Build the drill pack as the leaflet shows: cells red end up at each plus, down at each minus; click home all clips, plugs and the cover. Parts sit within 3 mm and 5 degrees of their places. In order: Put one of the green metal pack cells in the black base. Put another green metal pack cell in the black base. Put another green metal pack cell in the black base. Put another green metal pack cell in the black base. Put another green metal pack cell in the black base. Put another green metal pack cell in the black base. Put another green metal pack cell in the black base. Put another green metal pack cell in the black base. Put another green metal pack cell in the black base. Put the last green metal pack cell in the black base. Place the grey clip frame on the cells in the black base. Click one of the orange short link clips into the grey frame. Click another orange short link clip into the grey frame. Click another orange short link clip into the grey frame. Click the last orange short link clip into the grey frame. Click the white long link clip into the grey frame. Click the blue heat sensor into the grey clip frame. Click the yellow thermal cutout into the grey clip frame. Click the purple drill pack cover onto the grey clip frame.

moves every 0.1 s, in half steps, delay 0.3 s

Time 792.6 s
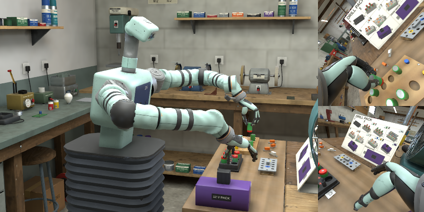C510 R572611604507586550599500485081t513490603i518589604m503590605e474565568 L604607713500600500405500531013t513474604i518452605m503447605e557563792

L462494418
L460494417
L459496419
L459496419
L459496419
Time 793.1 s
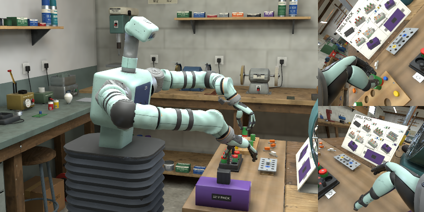C510 R572611604507586550599500485081t513490603i518589604m503590605e474565568 L594607690500600501405500531012t513474604i519452605m503447605e566564772

L466500432
L476506452t501485495m501508496
L486516472
L493524489
L496520499
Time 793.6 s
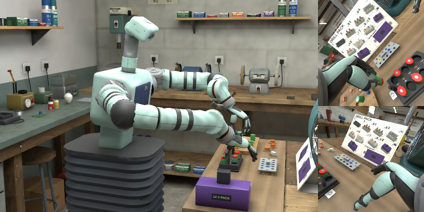C510 R572612604507586550599500485081t513490603i518589604m503590605e474565568 L584607668500600502405499531012t513474604i518452605m503447605e569563750

L497508503
hold
hold
hold
hold
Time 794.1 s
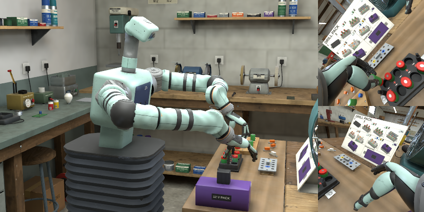C510 R572611604507586550599500485081t513490603i518589604m503590605e474565568 L582612663500600501405500531012t513474604i518452605m503447605e568566745

L501496504
hold
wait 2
L497506503499500496500
L496514501500500494500
L496518501
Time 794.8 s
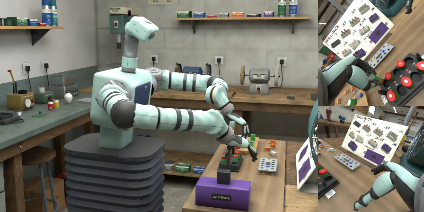C510 R572611604507586550599500485081t513490603i518589604m503590605e474565568 L582612664500600501405500531012t513474604i518452605m503447605e568566746

L497518501
L497520501
L499520504
L499510504
hold
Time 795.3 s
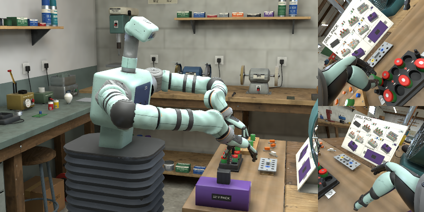C510 R572611604507586550599500485081t513490603i518589604m503590605e474565568 L582616663503600501405502531012t513474604i518452605m503447605e568569745

hold
L497498501
hold
L497502501t500484495i499509497m501509497
L499506502
L499508504
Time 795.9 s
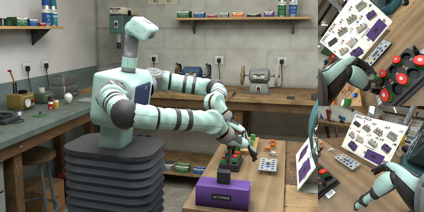C510 R572611604507586550599500485081t513490603i518589604m503590605e474565568 L582619663503600501405502531012t513474604i518452605m503447605e568571745

L499508504
L499506502
L499506502
hold
L497498501
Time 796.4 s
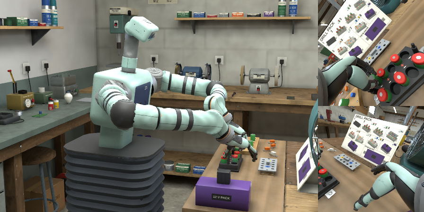C510 R572612604507586550599500485081t513490603i518589604m503590605e474565568 L582622663503600501405502531012t513475604i519453605m503447605e567573745

hold
hold
Lt501488496i499506497m501507497
Lt500496499i499502499m500502499
Lt500501500i500499500m500499500
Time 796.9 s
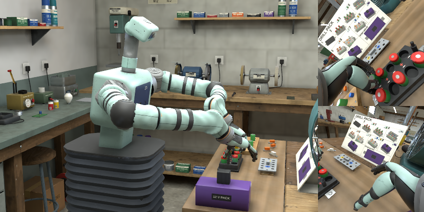C510 R572611604507586550599500485081t513490603i518589604m503590605e474565568 L582623663503600501405502531012t513475604i519453605m503447605e567573745

Lt500501500i500499500m500499500
Lt500502500i500498500m500498500
Lt500502500i500498500m500498500
Lt500503500i500497500m500497500
Lt500502500m500498500
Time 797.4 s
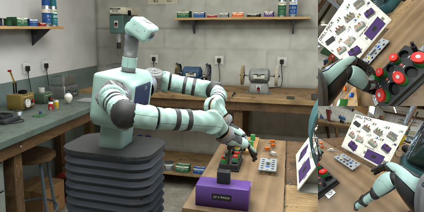C510 R572611604507586550599500485081t513490603i518589604m503590605e474565568 L582623663503600501405502531016t512477604i519451605m503446606e567573745

Lt500499500
Lt500499500i500499500
L499496504i500496500
L499490504
L499480504i499496500
L499464502m501501499
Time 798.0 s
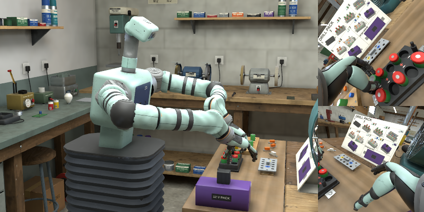C510 R572611604507586550599500485081t513490603i518589604m503590605e474565568 L582623663503600501405502531021t512478604i519448605m503443606e567573745

L499456502
L497470503
hold
hold
hold
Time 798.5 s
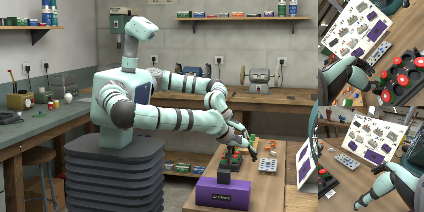C510 R572611604507586550599500485081t513490603i518589604m503590605e474565568 L582617663503600501405502531022t512478604i518443605m504443605e568570745

L509484524
L520472549t500501500i500499500m500498500
L530480569
L536496581t500502500i500498500
L539502586499500502500
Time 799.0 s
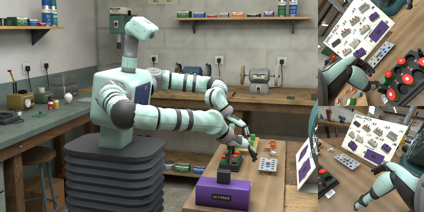C510 R572612604507586550599500485081t513490603i518589604m503590605e474565568 L583614666503600501405502531022t512478604i518443605m504444605e568568747

L537502586t500502500i500498500m500498500
L537502586
L538502584499500502500t500502500i500498500m500497500
L538500584
L537500586t501503500i500498500m500498500e474486567
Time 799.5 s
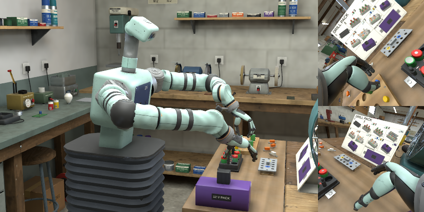C510 R572611604507586550599500485081t513490603i518589604m503590605e474565568 L593613689502600500405502531027t512480604i518441605m504441605e567567769

L537502586
L538502584499500502500t500503500i500498500m500498500
L538502584
L535506581
L527512566
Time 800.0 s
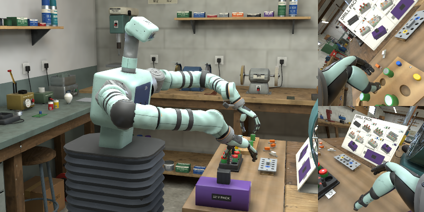C510 R572611604507586550599500485081t513490603i518589604m503590605e474565568 L604614712501600500405501532032t513483604i518439605m504438605e559565789

L519518546
L511524525
L503526509
L499520504
L497514501
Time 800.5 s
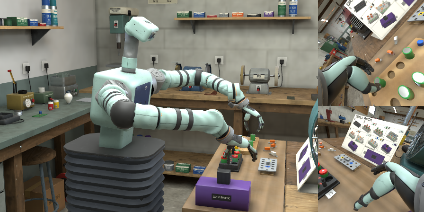C510 R572611604507586550599500485081t513490603i518589604m503590605e474565568 L612618729500600500405500532035t512485604i518437605m504437605e552564801

L497510501
L498508499
L498504499
hold
L497498501
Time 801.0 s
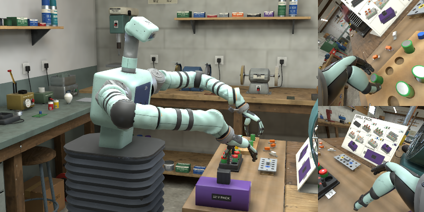C510 R572611604507586550599500485081t513490603i518589604m503590605e474565568 L613624730500600500405500532035t512485604i518437605m504437605e551566801

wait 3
L496498499
hold
L498496499
L498496499
hold
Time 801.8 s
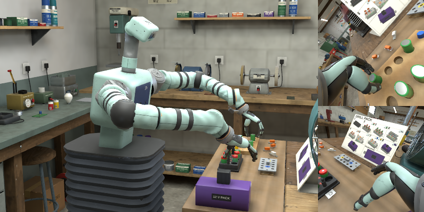C510 R572611604507586550599500485081t513490603i518589604m503590605e474565568 L612625730500600500405500532035t512485604i518437605m504437605e552567801

hold
Lt500495500i500504500m500504500
hold
Li500504500m500504500
Lt500496500i500504500m500504500
Lt500496500i500504500m500504500
Li500504500m500504500
Lt500497500i500504500m500504500
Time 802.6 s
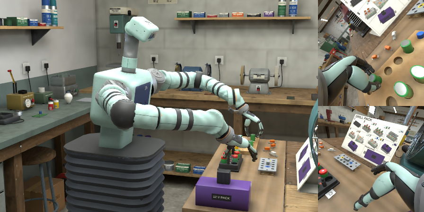C510 R572611604507586550599500485081t513490603i518589604m503590605e474565568 L612625730500600500405500532027t513480604i518441605m504440605e552567801

Lt500497500i500504500m500504500
Lt500496500i500504500m500504500
Lt500501500i500504500m500499500
Lt500499500i500501500m500501500
Lt500494498i500502499m500502499
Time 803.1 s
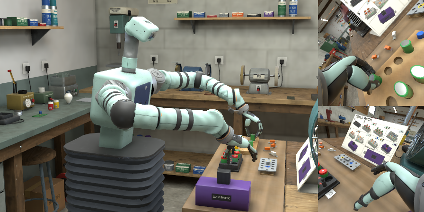C510 R572611604507586550599500485081t513490603i518589604m503590605e474565568 L612624730500600500405500532018t513477604i518447605m504445605e552567801

Lt501488497i500504498m500504499
Lt501490498m500503499
hold
L497492501m500504499
L497482501
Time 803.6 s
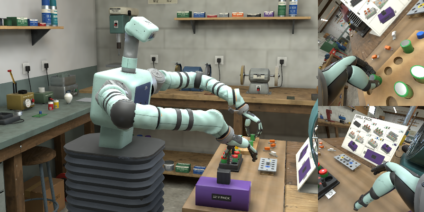C510 R572611604507586550599500485081t513490603i518589604m503590605e474565568 L612624730500600500405500532016t513476604i518448605m504446605e552567801

L498476499
L498474499
L498462499
L494442498
L488436486
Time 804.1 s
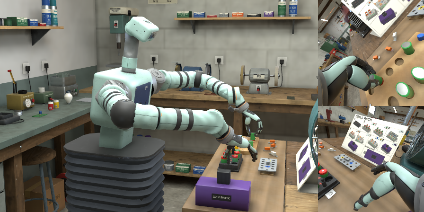C510 R572611604507586550599500485081t513490603i518589604m503590605e474565568 L612622730500600500405500532015t513475604i518448605m503446606e552566801

L477448467
L468466450501500503500
L459482434
L453494426
L451496425t500491497i499505499m500505498
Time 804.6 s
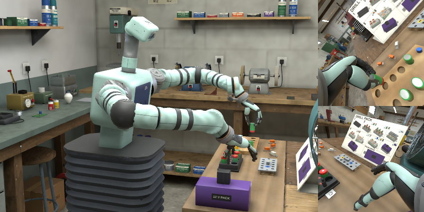C510 R572611604507586550599500485081t513490603i518589604m503590605e474565568 L610609726501600500405501532015t513475604i518448605m503446606e552560800

L451496425t500489497i499506499
L451496425i499506498
L451494425
L451494425501500498500e526494427
L453494426
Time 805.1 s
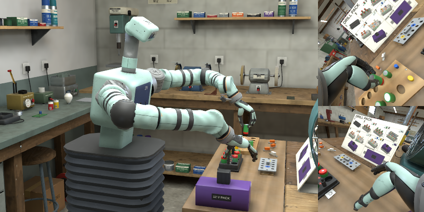C510 R572611604507586550599500485081t513490603i518589604m503590605e474565568 L598607706500600500405499532015t513475604i518448605m503446605e560562787

L450496427
L450496427
L453496426
L453496426
L452494428500500500500
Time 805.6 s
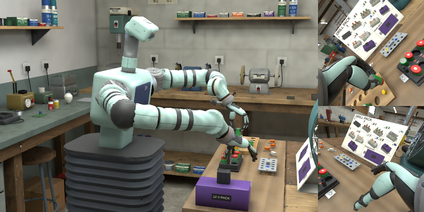C510 R572612604507586550599500485081t513490603i518589604m503590605e474565568 L585607684500600501405500531015t513475604i517449605m503446605e567560767

L459498438
L470508457
L482518477
L490524491
L496520499t500493498i500503499m501504498
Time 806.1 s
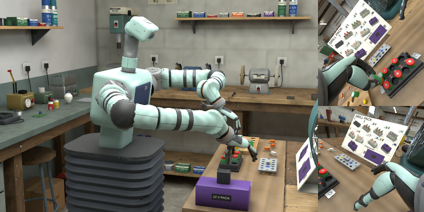C510 R572612604507586550599500485081t513490603i518589604m503590605e474565568 L573607664500600502405500531015t513475604i517449605m503446605e568558744

hold
hold
hold
hold
hold
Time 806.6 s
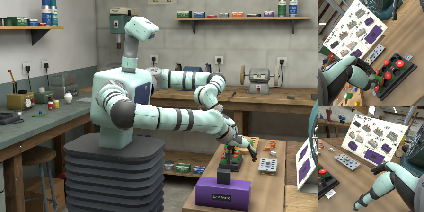C510 R572611604507586550599500485081t513490603i518589604m503590605e474565568 L570612660500600501405500531015t513475604i518449605m504446605e567562739

L501498504
hold
L499496504
hold
hold
L495502503501500496500
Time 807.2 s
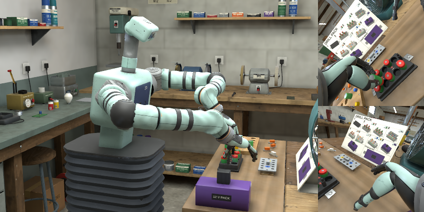C510 R572611604507586550599500485081t513490603i518589604m503590605e474565568 L571612660500600501405500531015t513475604i518449605m504446605e568562740

L493510502504500495500
L496516501
L497518501
L499518504
L499518504
L497510501
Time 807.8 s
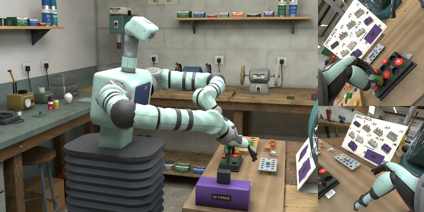C510 R572611604507586550599500485081t513490603i518589604m503590605e474565568 L570615660502600503405501531015t513475604i518449605m504446605e567563738

L497500501
hold
hold
L499498504
L501500503
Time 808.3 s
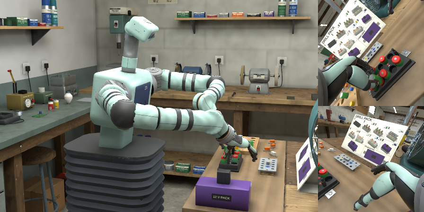C510 R572611604507586550599500485081t513490603i518589604m503590605e474565568 L570619660502600503405501531015t513475604i518449605m504446605e567566738

L501502503
L497506503
L497508503
L499508502
L499508502
L499508504
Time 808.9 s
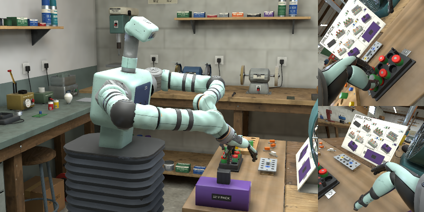C510 R572611604507586550599500485081t513490603i518589604m503590605e474565568 L570620660502600503405501531015t513475604i518449605m504446605e567567738

hold
hold
hold
Lt500496499i500501500m500502499
Lt500499500i500501500m500501500
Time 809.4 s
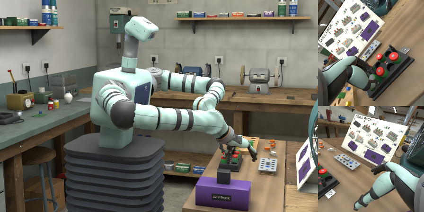C510 R572611604507586550599500485081t513490603i518589604m503590605e474565568 L570623660502600503405501531015t513475604i518449605m504446605e567568738

Lt500501500i500499500m500499500
Lt500502500i500498500m500498500
Lt500502500
L497498501
Lm500499500
hold
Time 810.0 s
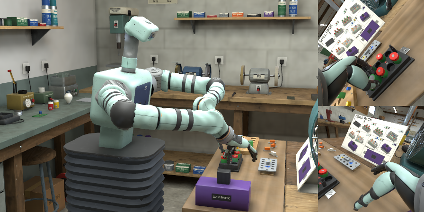C510 R572611604507586550599500485081t513490603i518589604m503590605e474565568 L570623660502600503405501531018t513477605i518448605m504445605e567568738

L499492502
L499486502m500499500
L499472504i500499500
L497458503i500498500
L497462503
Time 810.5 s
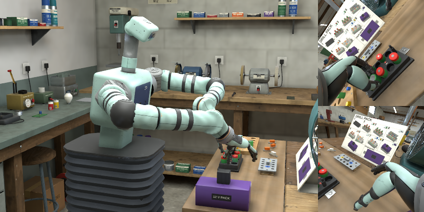C510 R572612604507586550599500485081t513490603i518589604m503590605e474565568 L570623660502600503405501531021t513478605i518446605m504444605e567568738

L499480504i500498500
hold
L499496502
hold
L504490514
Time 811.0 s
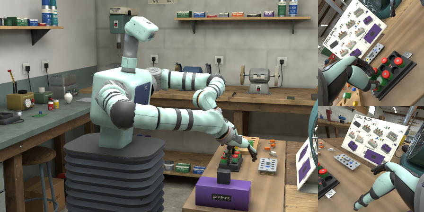C510 R572611604507586550599500485081t513490603i518589604m503590605e474565568 L570615660502600503405501531022t513478605i518444605m504443605e567563739

L511476537
L519476557t500501500i500499500m500499500
L527490572
L531500580499500502500t500502500i500498500m500498500
L532502582
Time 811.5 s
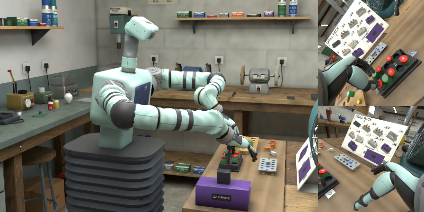C510 R572612604507586550599500485081t513490603i518589604m503590605e474565568 L572613664503600503405501531022t513478605i518443605m504443605e568562743

L533502580t500503500i500498500m500498500
L531504580499500502500t500502500
L528504581t500502500i500498500m500498500
L530502581
L532502582497500501500t500502500i500497500m500498500
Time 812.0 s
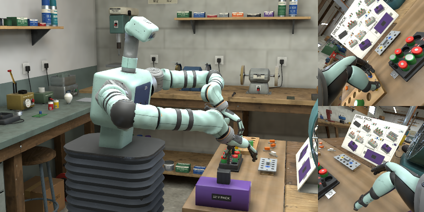C510 R572611604507586550599500485081t513490603i518589604m503590605e474565568 L581613687502600502405501532027t512480605i518441605m504441605e568562766

L530502581i500498500
L530502581t500503500i500498500m500498500
L531504580
L528508568499498502500i500499500
L521516553
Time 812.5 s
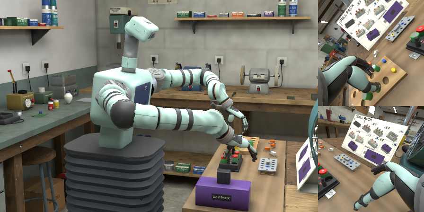C510 R572611604507586550599500485081t513490603i518589604m503590605e474565568 L590614709500600500405500532032t512482605i518438605m504438605e559562789

L513522536500500500500
L506524519
L501522509
L497516501
L497512501
